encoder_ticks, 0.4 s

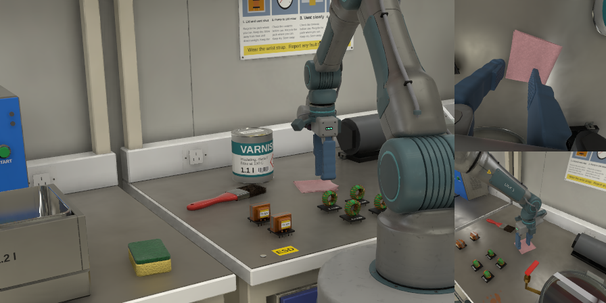R joints -26 35 96 0 49 91, 552 252 40, 1 0 -100, 90 43 1, 46. Torso joints 65. Camera -1033 0 490, 93 29 -24, 29 -95 -4
1753,2442,3138,2044,2602,3082,46,65

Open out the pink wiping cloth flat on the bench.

1753,2449,3141,2043,2592,3082,46,66
